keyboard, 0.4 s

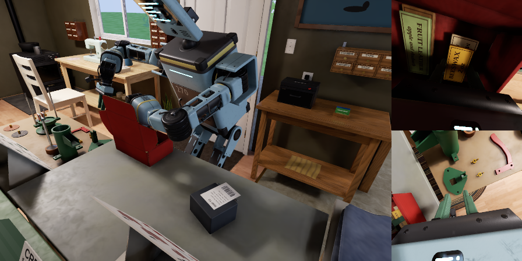R -503 479 1118, -25 94 -23, -67 0 74, 30. L -270 587 954, 0 100 0, -82 0 58, 47. Base. Camera 1424, 1 48 88, 100 -2 0

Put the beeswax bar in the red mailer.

L> a2 f3 s1 x5
